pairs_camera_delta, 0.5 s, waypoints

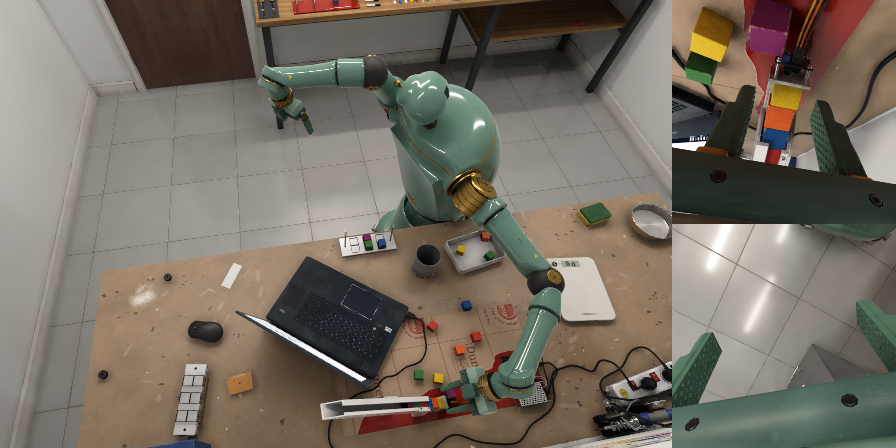R -132 -340 1405, 25 40 88, 76 48 -43, 110. L 307 477 1128, -61 49 62, 15 84 -52, 46. Base. Camera 2036, 0 -53 -85

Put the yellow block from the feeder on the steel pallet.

R: position x=+0 y=+0 z=+0 | L: position x=-17 y=+16 z=+15
